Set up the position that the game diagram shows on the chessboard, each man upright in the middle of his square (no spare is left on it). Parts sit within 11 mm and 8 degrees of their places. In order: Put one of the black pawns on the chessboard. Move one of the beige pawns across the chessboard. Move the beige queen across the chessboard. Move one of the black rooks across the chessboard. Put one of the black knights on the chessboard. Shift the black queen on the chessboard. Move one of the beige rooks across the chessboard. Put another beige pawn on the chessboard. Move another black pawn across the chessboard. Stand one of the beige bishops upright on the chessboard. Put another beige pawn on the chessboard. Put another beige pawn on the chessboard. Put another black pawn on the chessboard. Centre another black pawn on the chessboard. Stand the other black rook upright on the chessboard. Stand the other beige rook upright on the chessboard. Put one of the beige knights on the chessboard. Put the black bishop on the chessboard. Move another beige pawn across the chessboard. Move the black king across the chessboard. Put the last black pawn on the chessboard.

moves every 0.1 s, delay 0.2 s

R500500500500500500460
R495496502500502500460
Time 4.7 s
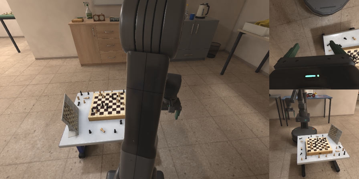C538 R540639368500600500400500501110e508513313

R487490505500506500460
R478483510500510500460
R470478514500513500460
R466476515500515500461
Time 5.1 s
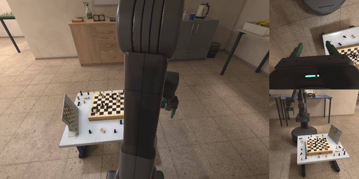C538 R535635370500600500400500509064e505513311

R465475515500516500500
R465475516500516501500
R465475516500516501500
R465475516500516500500
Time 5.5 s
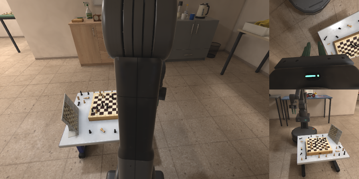C538 R520624377500600500405500533025e501511305

R465474516500516500500
R466475515501515501500
R468478514501514501500
R475482511500512501500
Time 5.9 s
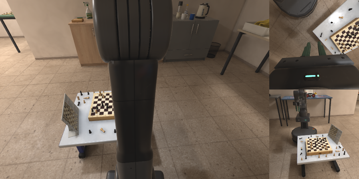C538 R505613384501600500416500554025e498511303

R483488508500508501500
R491494504500504500500
hold
R500499500
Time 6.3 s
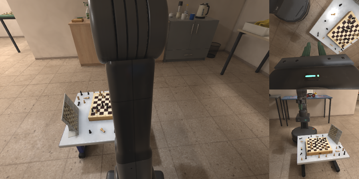C538 R496608388500600500424500565025e497511304

R500499500500500501500
hold
R501500499
B502503500
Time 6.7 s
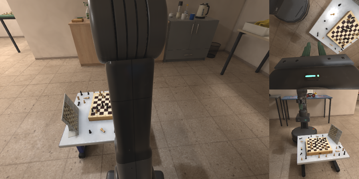C538 R496608388500600500424500565025e496511304

B507509500
R499500500 B515518500
B522528500
B528536500
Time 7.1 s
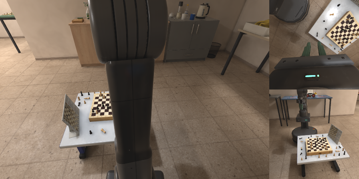C538 R496607388499600500424499565025e496511304

B532541500
B536546500
B539549500
B540550500
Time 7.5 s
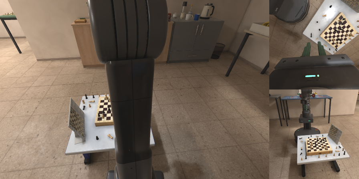C538 R496608388500600500424500565025e496511304

B539550501
B537548501
B534544500
B530538500
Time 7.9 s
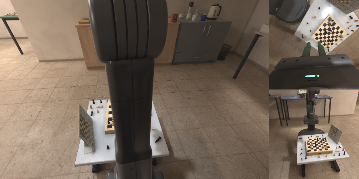C538 R496608388500600500424500565025e497511304

B524531500
B518523500
B511514500
hold
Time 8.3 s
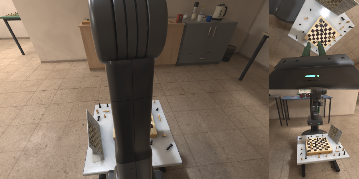C538 R497608388500600500424500565025e497511304

hold
hold
hold
hold
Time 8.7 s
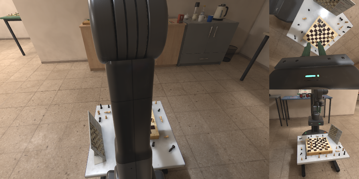C538 R496608388500600500424500565025e496511304

R500501499
R500505499e500506500
R500511500e500512500
R500516500e500518500
